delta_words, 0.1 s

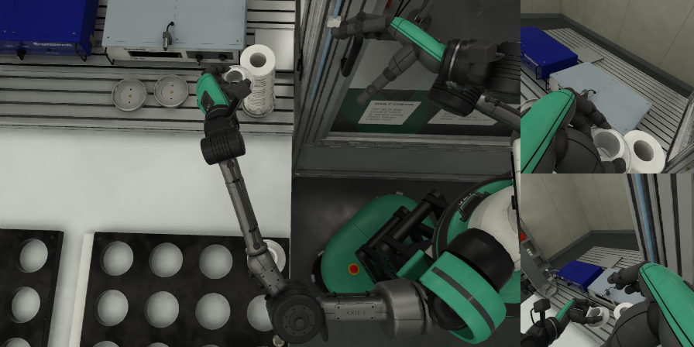R 143 608 335, -81 55 -20, -31 -11 94, 96, tips 15 -12 123, 21 106 124, 4 106 125, -13 107 122, -28 104 102. L -55 818 424, 46 62 63, 81 0 -59, 23, tips 15 -20 124, 14 -70 125, 6 -45 63, -10 -43 56, -22 -42 51. Camera 2061, 0 97 25, 100 0 0

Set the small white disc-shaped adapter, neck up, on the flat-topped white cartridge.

R right 0 L right 27 up 8 away 40 ccw 4 close 15t502475494i504525492m500500500r500500500l500500500
